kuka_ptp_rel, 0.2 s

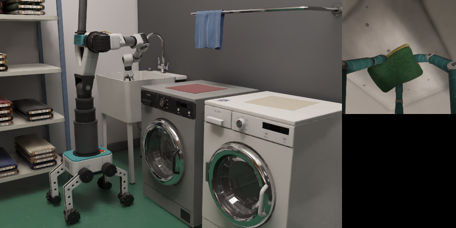R joints 98 -15 -120 61 -79 55 142, 527 287 729, 14 15 -98, -40 91 8, 56, tips 0 -34 200, 30 18 200, -30 18 200. Torso joints 278. Base. Camera -953 -2278 1242, 58 78 -23, 80 -60 0

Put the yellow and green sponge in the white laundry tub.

PTP_REL {A1 -7.34, A2 -1.49, A3 1.16, A4 -6.89, A5 -4.53, A6 0.04, A7 -5.20}
GRIP(40.6)
SET_torso({t1 1.4})
